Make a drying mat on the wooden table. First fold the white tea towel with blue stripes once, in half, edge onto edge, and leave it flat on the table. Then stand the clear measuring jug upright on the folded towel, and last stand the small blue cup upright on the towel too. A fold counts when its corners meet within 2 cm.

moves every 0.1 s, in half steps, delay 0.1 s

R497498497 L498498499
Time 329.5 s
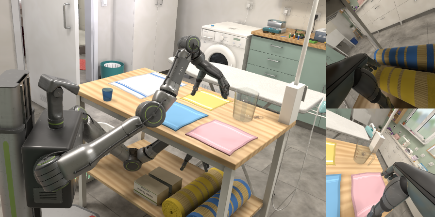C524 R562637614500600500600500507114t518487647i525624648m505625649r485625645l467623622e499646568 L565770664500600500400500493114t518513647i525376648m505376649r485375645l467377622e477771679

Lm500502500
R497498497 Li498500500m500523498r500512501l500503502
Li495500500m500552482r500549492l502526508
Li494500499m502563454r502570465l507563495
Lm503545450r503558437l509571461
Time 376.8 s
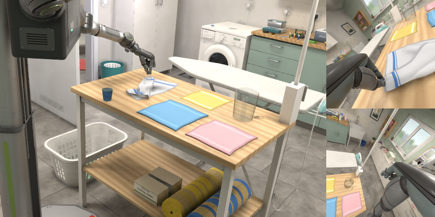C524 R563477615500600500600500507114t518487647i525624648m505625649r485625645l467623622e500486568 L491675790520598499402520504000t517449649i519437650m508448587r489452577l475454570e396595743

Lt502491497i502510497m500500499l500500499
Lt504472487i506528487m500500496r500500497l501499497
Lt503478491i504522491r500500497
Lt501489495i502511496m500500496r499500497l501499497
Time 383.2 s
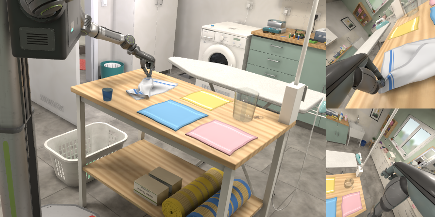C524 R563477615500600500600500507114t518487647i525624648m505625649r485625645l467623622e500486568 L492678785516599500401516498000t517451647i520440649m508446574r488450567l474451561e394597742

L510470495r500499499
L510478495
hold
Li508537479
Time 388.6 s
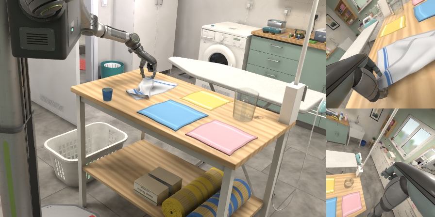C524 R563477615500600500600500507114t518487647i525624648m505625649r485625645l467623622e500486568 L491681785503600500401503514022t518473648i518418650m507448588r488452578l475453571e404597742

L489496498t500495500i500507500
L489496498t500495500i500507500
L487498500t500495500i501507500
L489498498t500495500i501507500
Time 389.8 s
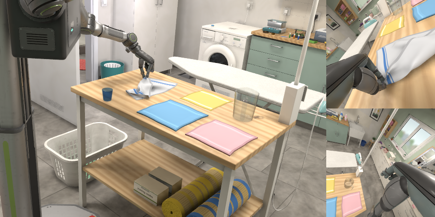C524 R563477614500600500600500507114t518487647i525624648m505625649r485625645l467623622e500486568 L487681786503600500401503514000t518457649i520437650m507448588r488452578l475453571e400596743

Lt502475491i504524490m500500497r500500497l500500497
Lt505461482i508537480m501500496r500500496
Lt506457479i509541477l501500497
Lm500500496r500500497l501499497
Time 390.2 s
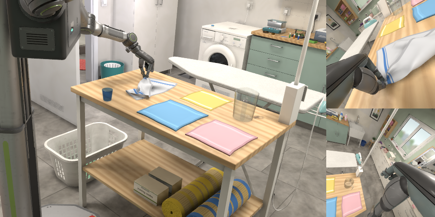C524 R563477614500600500600500507114t518487647i525624648m505625649r485625645l467623622e500486568 L487680786503600500401503514000t517455649i520438650m508448585r489452575l475453568e400596743

Lt506458479m500500496r500500497l501499497
Lm500500496r500500497l500499497
Lm500500496r500499497l500500497
L497496497m500500496r500499497l500500497
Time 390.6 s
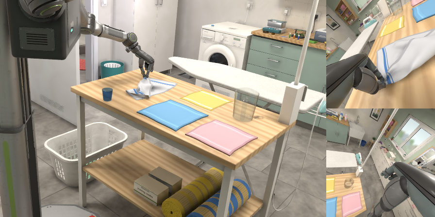C524 R563477614500600500600500507114t518487647i525624648m505625649r485625645l467623622e499486568 L487680786503600500401503514000t517455649i520438650m508448580r489452571l475452564e400596743

L497492497r499499497l500499497
L497488497m500500497r499499497
L497482497m500499497
L497476497r500498498l500499499
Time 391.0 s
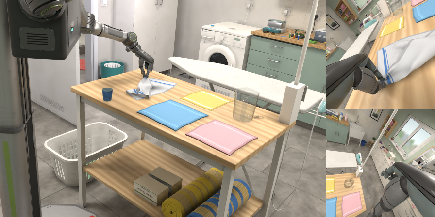C524 R563477615500600500600500507114t518487647i525624648m505625649r485625645l467623622e499486568 L487679786502600500401503514000t517455648i520438650m508447576r488451568l474451561e399595743

L500474497
L503472497r500498499
L503472497
L504472495
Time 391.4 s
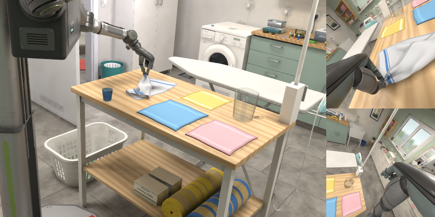C524 R563477614500600500600500507114t518487647i525624648m505625649r485625645l467623622e500486568 L487675786503600500401503514000t517455648i520438650m508447575r488449566l474450560e397593745

L505472497
L503480497
hold
hold
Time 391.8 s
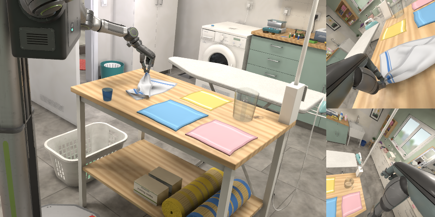C524 R563477615500600500600500507114t518487647i525624648m505625649r485625645l467623622e500486568 L488672786503600500401503514000t517455648i520438650m508447575r488449566l474450560e397591746

hold
L513482498503502500500
L528468498506502500500
L545452497508504499500
L554446496511506499500
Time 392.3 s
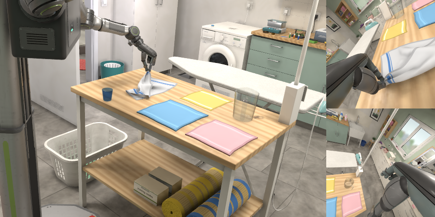C524 R563477615500600500600500507114t518487647i525624648m505625649r485625645l467623622e500486568 L492668786503600502401502515000t517455648i520438650m508447575r488449566l474450560e399590747

L561442494511508499500
L562444496513508498500
L566448494513508498500
L569454491514508499500
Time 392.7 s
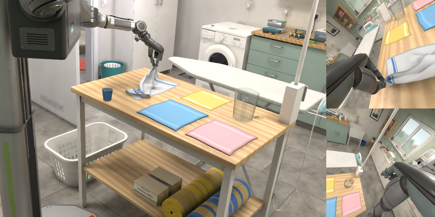C524 R563477615500600500600500507114t518487647i525624648m505625649r485625645l467623622e500486568 L504659786504599509402502520000t517455648i520438650m508447575r488449566l474450560e405588748

L571462488514510499500
L574468485514510499500
L566474485513508498500
L553478488511506499500
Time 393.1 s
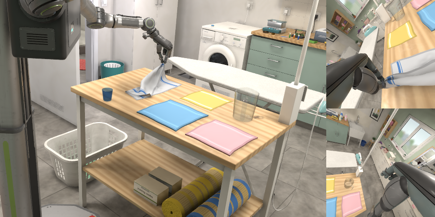C524 R563477615500600500600500507114t518487647i525624648m505625649r485625645l467623622e500486568 L517653784505598517403500526000t517455648i520438650m508447575r488449566l474450560e416589746

L531486492
L512490495504502498500
hold
hold
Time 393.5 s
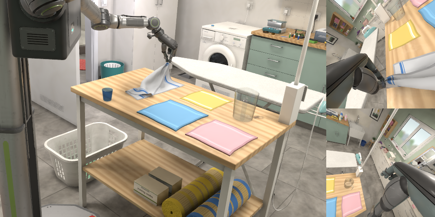C524 R563477614500600500600500507114t518487647i525624648m505625649r485625645l467623622e500486568 L521652784505598520404500527000t517455648i520438650m508447575r488449566l474450560e419589745

hold
hold
hold
hold
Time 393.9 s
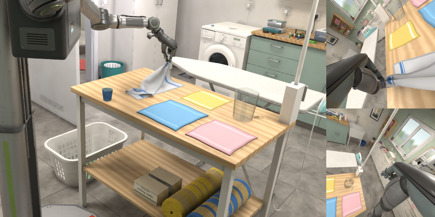C524 R563477615500600500600500507114t518487647i525624648m505625649r485625645l467623622e500486568 L521652784506598520404500527000t517455648i520438650m508447575r488449566l474450560e419589745

hold
hold
hold
hold
L508500478503504500500
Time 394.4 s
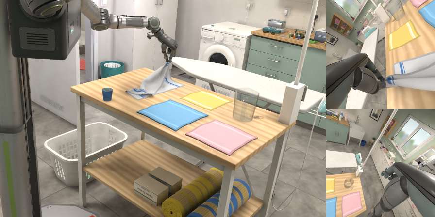C524 R563477615500600500600500507114t518487647i525624648m505625649r485625645l467623622e500486568 L521652784506598520404500527000t517455648i520438650m508447575r488449566l474450560e419589745

L520506459506510500500
L531514440508516497500
L536518431510518495500
L540522429511520494500
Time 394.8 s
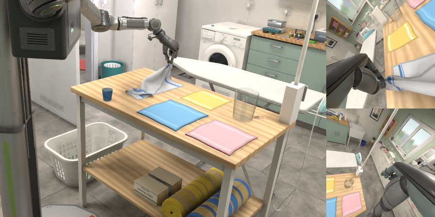C524 R563477615500600500600500507114t518487647i525624648m505625649r485625645l467623622e500486568 L525654777508597523406500533000t518455648i520438650m508447575r488449567l474450560e420594742

L543526432511522494500
L546532444512524495500
L546538456512526495500
L540546472511524494500
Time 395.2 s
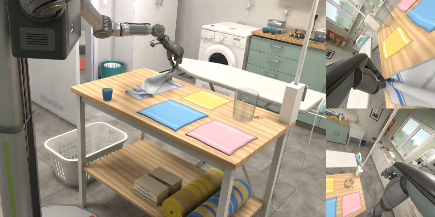C524 R563477614500600500600500507114t518487647i525624648m505625649r485625645l467623622e500486568 L534659767515595528411500546000t518455648i520438650m508447575r488449566l474450560e426601736

L529552488510518495500
L515552505505512497500
L501550514504506498500
L496544517
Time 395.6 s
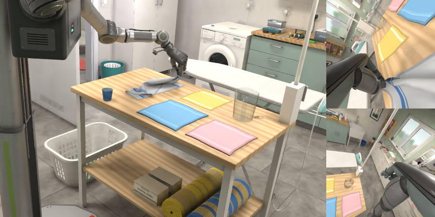C524 R563477615500600500600500507114t518487647i525624648m505625649r485625645l467623622e500486568 L539669765520593531417500555000t518455648i520438650m508447575r488449567l474450560e433604731

L491538519
L494524510
hold
hold
